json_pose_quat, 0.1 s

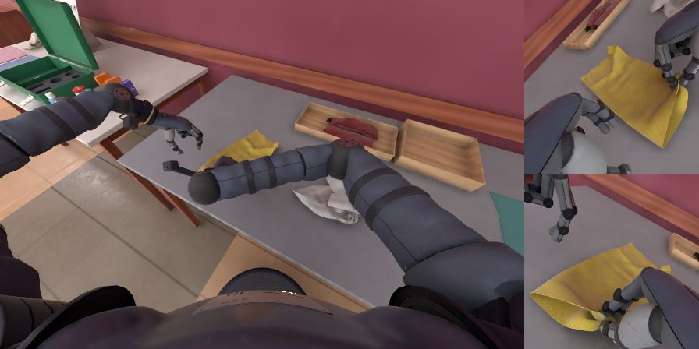R 460 133 40, 22 19 -96, 92 -36 14, 0, tips 14 39 125, 24 50 126, 6 53 125, -10 41 58, -22 41 53. L 554 256 82, -12 -8 -99, -43 90 -2, 48, tips 15 -16 124, 23 -78 126, 6 -78 125, -10 -40 66, -21 -39 60. Base. Head 0 54. Camera 123 0 524, 58 0 -81, 0 -100 0
{"right": {"position": [0.460, 0.133, 0.040], "rotation": [0.016, -0.810, -0.567, -0.148], "gripper": 0.000, "thumb": [0.014, 0.039, 0.125], "index": [0.024, 0.050, 0.126], "middle": [0.006, 0.053, 0.125], "ring": [-0.010, 0.041, 0.058], "little": [-0.022, 0.041, 0.053]}, "left": {"position": [0.554, 0.256, 0.082], "rotation": [0.068, 0.221, -0.973, 0.023], "gripper": 0.048, "thumb": [0.015, -0.016, 0.124], "index": [0.023, -0.078, 0.126], "middle": [0.006, -0.078, 0.125], "ring": [-0.010, -0.040, 0.066], "little": [-0.021, -0.039, 0.060]}, "base": [0.000, 0.000, 0.000], "head": [-0.001, 0.949]}

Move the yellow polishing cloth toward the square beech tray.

{"right": {"position": [0.460, 0.132, 0.042], "rotation": [0.022, -0.799, -0.569, -0.194], "thumb": [0.016, 0.050, 0.121], "index": [0.022, 0.044, 0.123], "middle": [0.006, 0.049, 0.123], "ring": [-0.010, 0.041, 0.056], "little": [-0.022, 0.041, 0.051]}, "left": {"thumb": [0.015, -0.015, 0.124], "index": [0.023, -0.079, 0.126], "middle": [0.006, -0.079, 0.125]}}
